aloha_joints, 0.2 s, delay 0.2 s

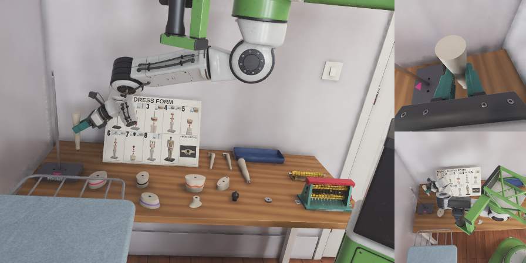R joints -23 78 131 72 153 69 -128, 1036 34 151, 66 50 -56, 60 -80 0, 24. Torso joints 461. Base. Camera -2 776 683, 48 -79 -38, -82 -56 10
[-0.393, 1.355, 2.287, 1.256, 2.671, 1.200, -2.226, 0.25, 0.461, 0.000, 0.000, 0.000]

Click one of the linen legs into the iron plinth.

[-0.562, 1.380, 2.326, 1.447, 2.776, 1.236, -2.272, 0.00, 0.461, 0.000, 0.000, 0.000]
